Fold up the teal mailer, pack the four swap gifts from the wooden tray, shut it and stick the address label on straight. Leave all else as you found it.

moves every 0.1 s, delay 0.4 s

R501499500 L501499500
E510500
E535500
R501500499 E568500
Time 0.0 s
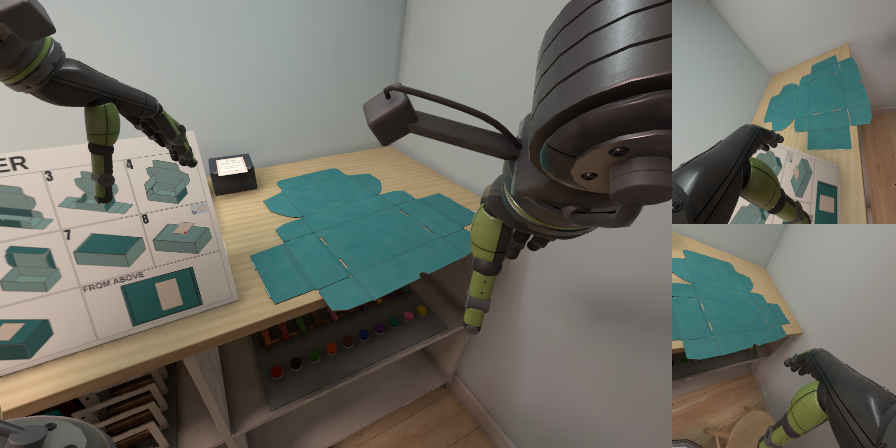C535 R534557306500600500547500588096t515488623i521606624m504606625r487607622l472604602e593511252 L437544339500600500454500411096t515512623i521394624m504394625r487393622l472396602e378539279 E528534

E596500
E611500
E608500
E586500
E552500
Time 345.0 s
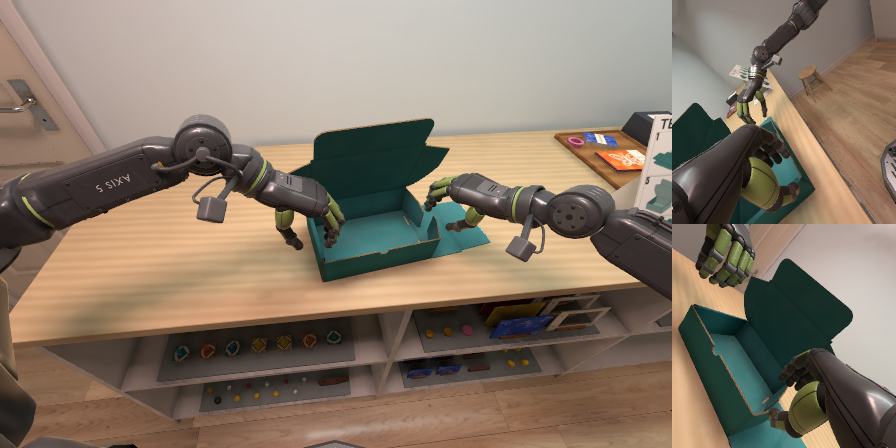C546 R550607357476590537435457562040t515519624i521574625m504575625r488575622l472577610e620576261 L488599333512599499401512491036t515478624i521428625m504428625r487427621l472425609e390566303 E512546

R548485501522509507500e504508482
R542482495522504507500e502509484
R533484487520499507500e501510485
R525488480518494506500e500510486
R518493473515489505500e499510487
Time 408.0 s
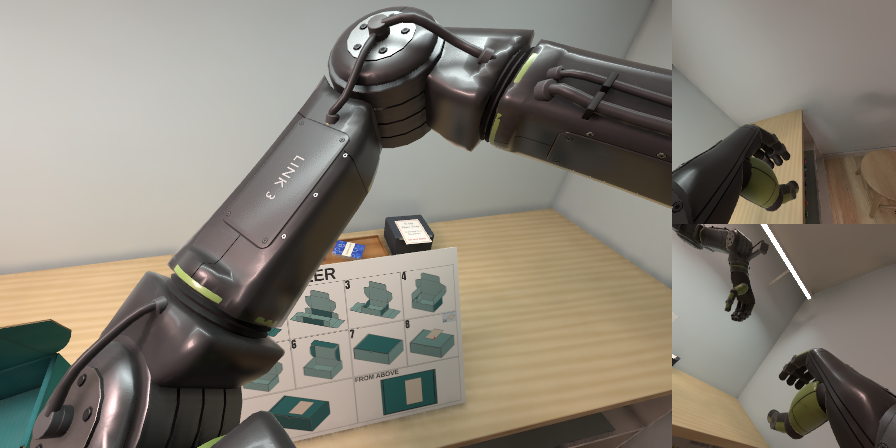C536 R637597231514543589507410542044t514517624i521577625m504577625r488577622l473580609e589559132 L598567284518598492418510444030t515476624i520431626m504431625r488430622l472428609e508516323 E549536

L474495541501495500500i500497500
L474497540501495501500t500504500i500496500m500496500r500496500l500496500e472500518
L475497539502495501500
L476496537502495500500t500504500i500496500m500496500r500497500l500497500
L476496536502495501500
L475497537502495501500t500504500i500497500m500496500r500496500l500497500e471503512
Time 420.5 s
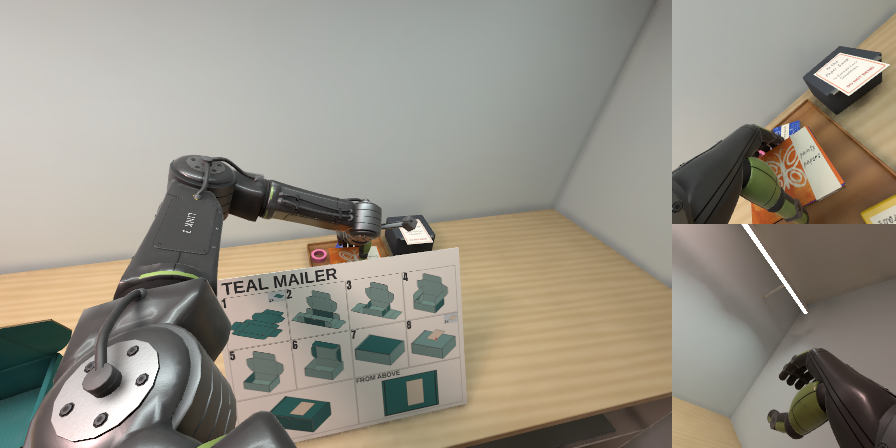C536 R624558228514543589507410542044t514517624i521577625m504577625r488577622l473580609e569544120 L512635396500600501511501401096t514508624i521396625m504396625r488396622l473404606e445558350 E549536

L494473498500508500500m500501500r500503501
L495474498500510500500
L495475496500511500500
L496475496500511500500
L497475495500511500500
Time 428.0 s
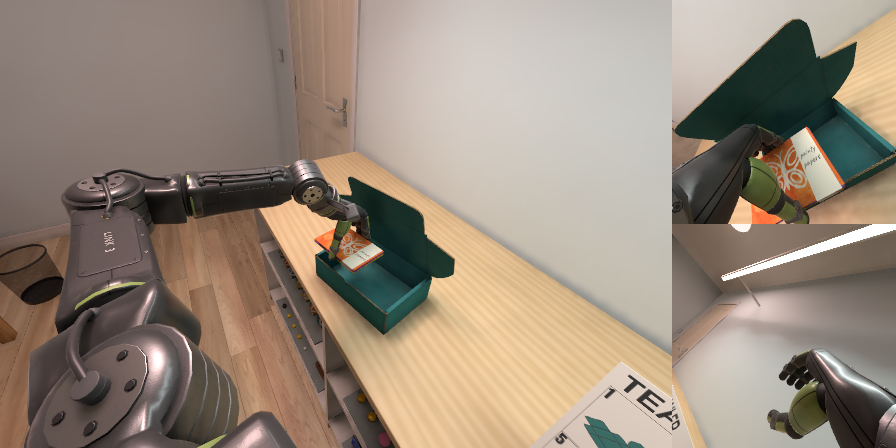C536 R624558228514543589507410542044t514517624i521577625m504577625r488577622l473580609e570544120 L507617387500600500425500433096t515509624i521398625m504397626r488397622l473402605e419560338 E549536

L503504502
hold
hold
Lr500501500
hold
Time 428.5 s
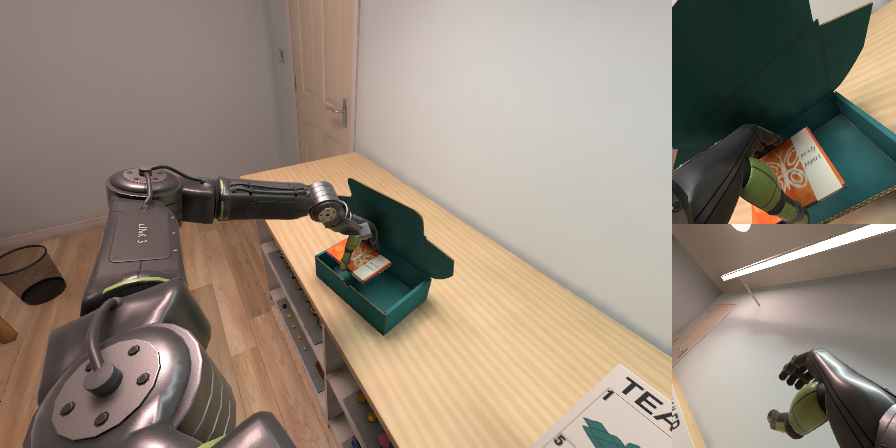C536 R624559228514543589507410542044t514517624i521577625m504577625r488577622l473580609e570545120 L513629392500600500426500433096t515509624i521398625m504397626r488397622l473402605e428560344 E549536

L499498500
hold
L499498499
hold
hold
L501505501
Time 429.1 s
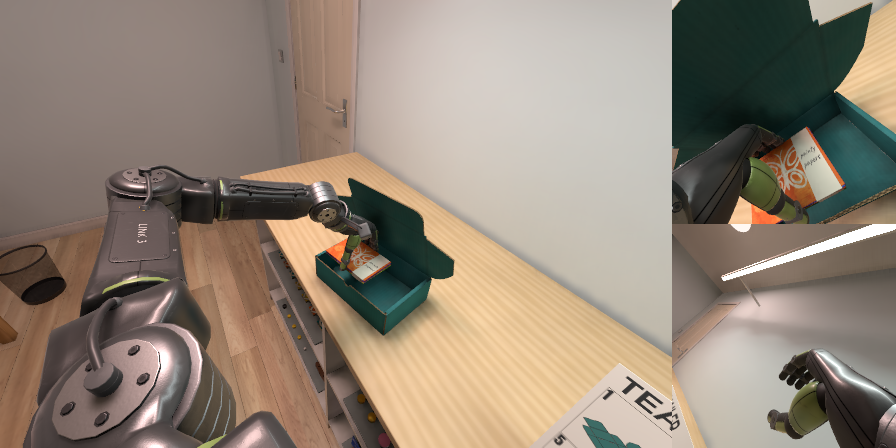C536 R624558228514543589507410542044t514517624i521577625m504577625r488577622l473580609e570545120 L512629392500600500426500433096t514509624i521398625m504397626r488397622l473402605e428560344 E549536

L502511503
L502515503
L502516502
L501520501
Re500500501 L501524501e510501505
L500525501
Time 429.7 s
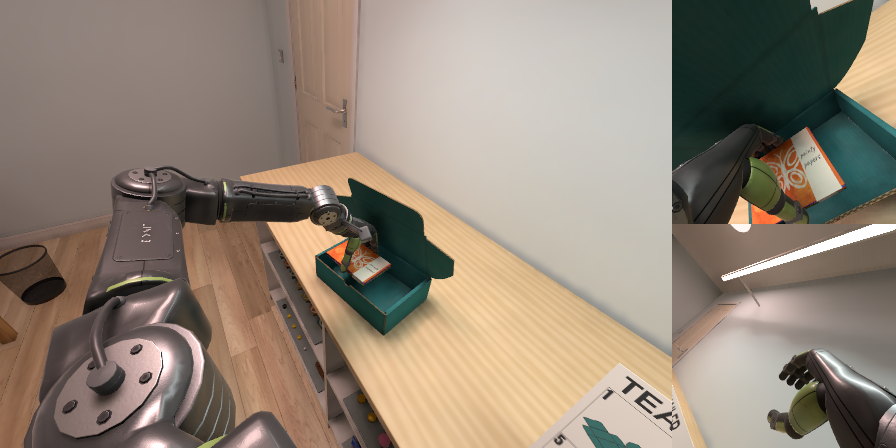C536 R624558228514543589507410542044t514517624i521577625m504577625r488577622l473580609e570545121 L513632393500600500426500433096t514509624i521398625m504397626r488397622l473402605e429560344 E549536

L499521501
L499517499
L500512499
L499509499
L498507500
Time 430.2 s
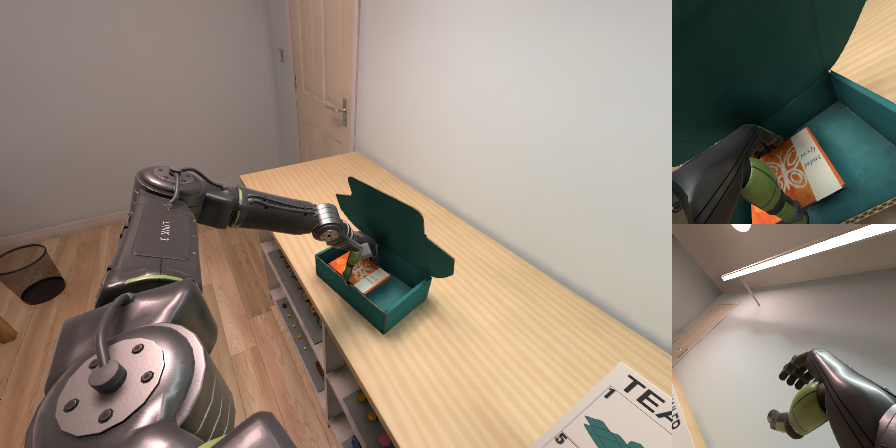C536 R624558228514543589507410542044t514517624i521577625m504577625r488577622l473580609e570544121 L514644394500600500425500433096t514509624i521398625m504397626r488397622l473402605e434561347 E549536

L499504500
L499503499i500505501m500503500
L499503499
L499503499
hold
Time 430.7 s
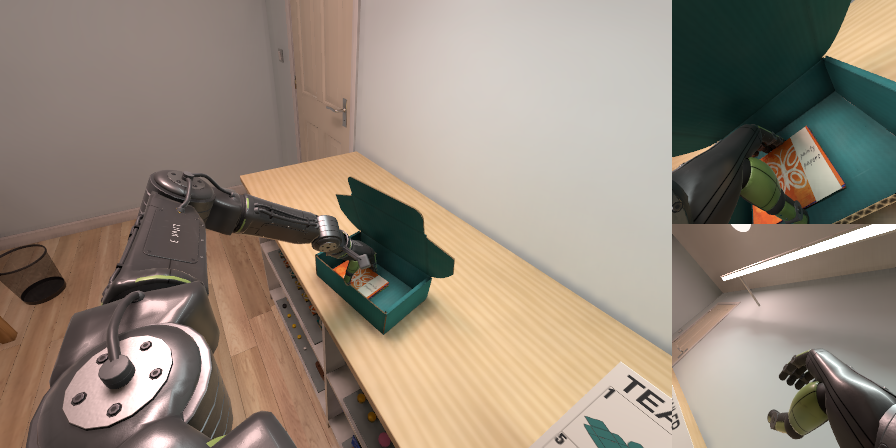C536 R624558228514543589507410542044t514517624i521577625m504577625r488577622l473580609e570544121 L514650394500600500426500433096t514509624i521398625m504397626r488397622l473402605e436563348 E549536

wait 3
Lt500492502i500502501m500501501r500501500l500499500
Lt501500500i500499500m500501500r500500501l500499500
Lt500502499i500498499m500498500r500498500l500498499
Lt500503499i500497499m500497499r500497499l500498499
Lr500498499
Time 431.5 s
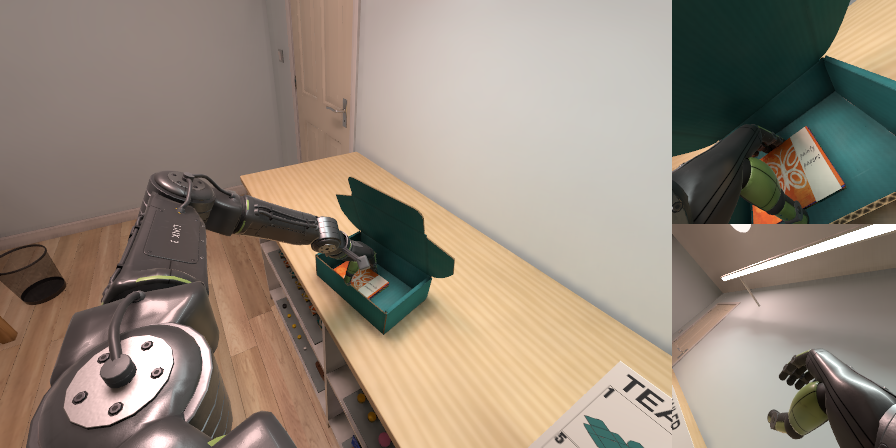C536 R624558228514543589507410542044t514517624i521577625m504577625r488577622l473580609e570544121 L514650394501600501426502433096t514509624i521398625m504398626r488397622l473402605e437564348 E549536

Lr500501500
Lm500498500r500501501
Li500501500
L499498500m500497500r500499500l500499500
L499495500
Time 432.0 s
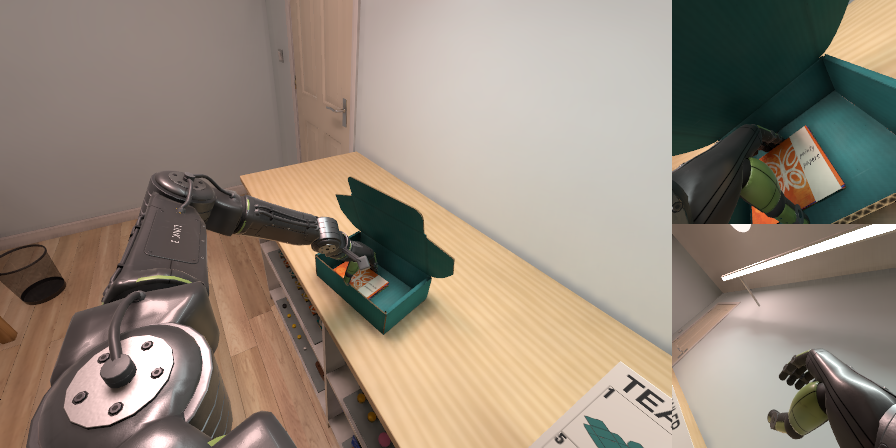C536 R624558228514543589507410542044t514517624i521577625m504577625r488577622l473580609e570544121 L514651394501600501426501433096t514513623i521395624m504395625r488395622l473399604e437564348 E549536

L499490499i500498499m500499500
L500484499i500496499m500501500
L499479499i500497499m500502501r500501500l500497498
L500474498i500496499r500500499l499496498
L499471498t501497501i501500500m500501500r500500499l499497498
L498467498t501491503i500503501m500502500
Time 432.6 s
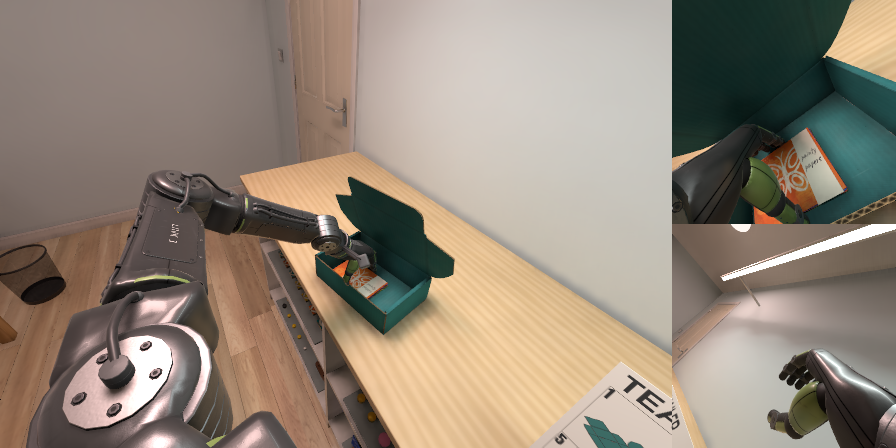C536 R624558228514543589507410542044t514517624i521577625m504577625r488577622l473580609e570544120 L513649393500600500426500433096t514514622i521399626m504392625r488395622l473400605e436563347 E549536

L495465496t501497501i500501501m500500499r500501500l499500500
L493465493i500499500m500502500l500502501
L488465491t500501500i500499500m500502500r500502500l500503502
L483465489l500501501
L485473490
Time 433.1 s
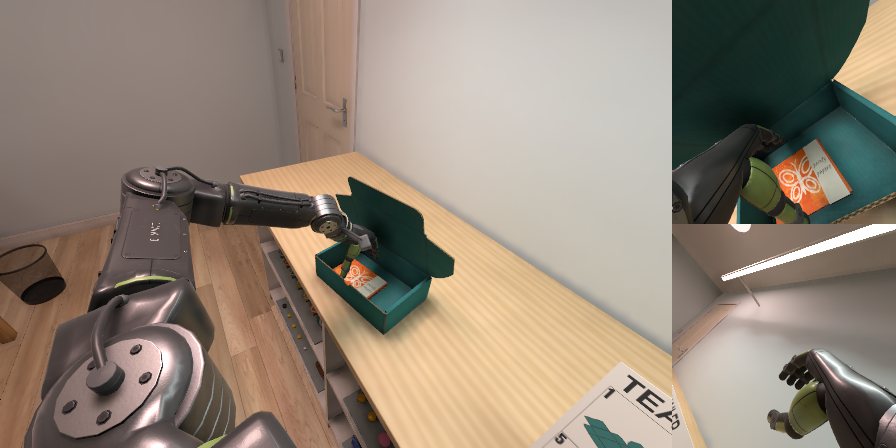C536 R624558228514543589507410542044t514517624i521577625m504577625r488577622l473580609e570544121 L513634393500600500426500433096t515510624i521398625m504395626r488395621l472397603e430560345 E549536

L492487495
L498497499
hold
hold
hold
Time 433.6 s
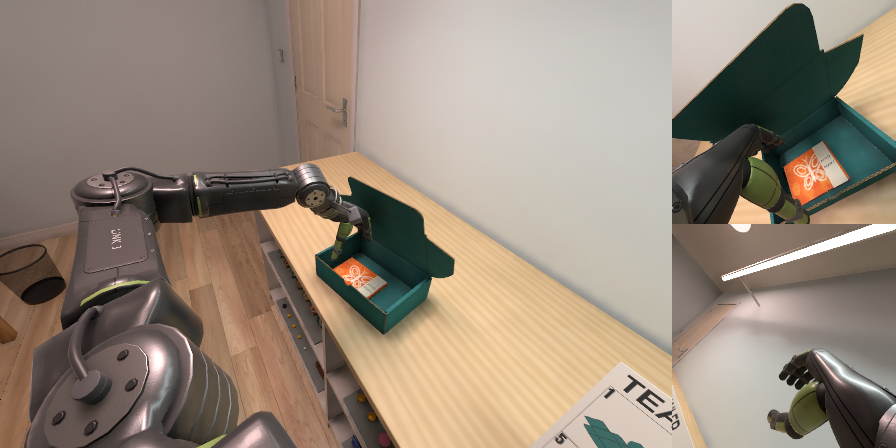C536 R624558228514543589507410542044t514517624i521577625m504577625r488577622l473580609e570544121 L507618389500600501426501433096t515509624i521399626m504397625r488397622l472399604e420560339 E549536

hold
hold
L500500500
hold
hold
L500499499
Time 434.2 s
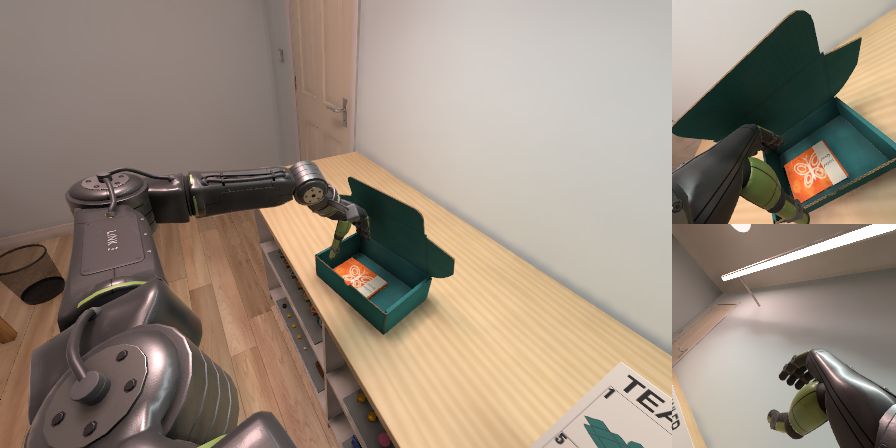C536 R624558228514543589507410542044t514517624i521577625m504577625r488577622l473580609e570544121 L506616388500600500426500433096t515509624i521399626m504397625r488397622l472399604e420560339 E549536

L499497498t500501500r500499500l500499499
L495487495
L491476492i500497499m500499500r500499500
L489471491
L490469491t500501500r500499500l499496498
L492467492m500499500
L494465494t500501500i500497499m500499500r500498500
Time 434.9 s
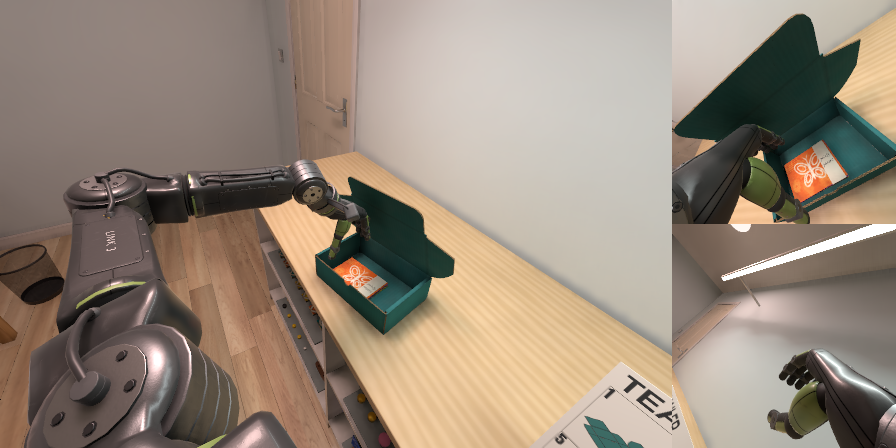C536 R624558228514543589507410542044t514517624i521577625m504577625r488577622l473580609e570544121 L506616388500600500426500433096t515509624i521399626m504397625r488397622l472399604e419560338 E549536

L496465497t500501500m500499500r500499500l500498499
L497464498m500499500r500499500
L497461498t500501500m500499500
L496459497t500502500i500499500m500498500r500499500l500499499
L496458498
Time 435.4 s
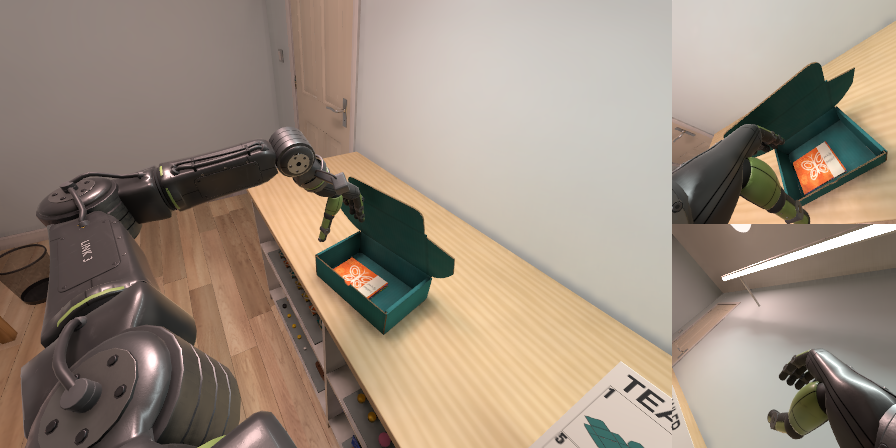C536 R624558228514543589507410542044t514517624i521577625m504577625r488577622l473580609e570544121 L501597383500600500426501433096t515510624i521397625m504396626r488395622l472397603e414560335 E549536

L498459499i500499500
L499474500
L500491500
hold
hold
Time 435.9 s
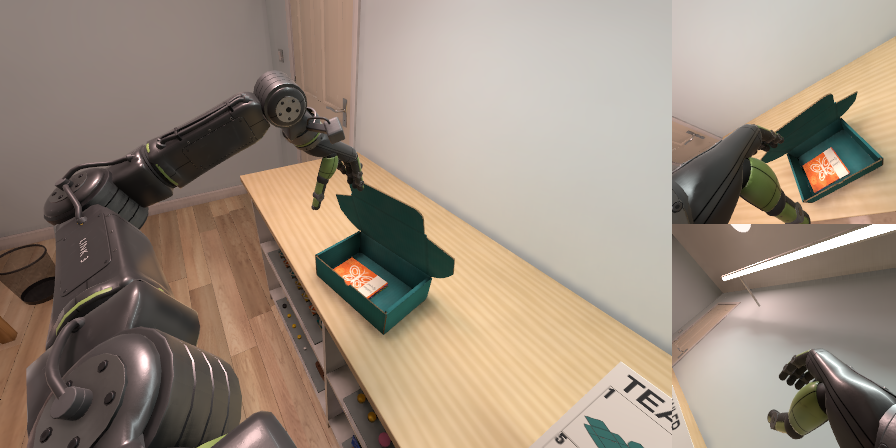C536 R624558228514543589507410542044t514517624i521577625m504577625r488577622l473580609e570544121 L499576382500600500426500433096t515512623i521395624m504394626r488393621l472398603e417557337 E549536

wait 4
Li501498500r500506501l500498499
Li502498500m501500500r500532498l501515505
Li502499500m502500500r501561474l505547499
Li502500500r502555453l507561473
Li501500500r500530450l504543452
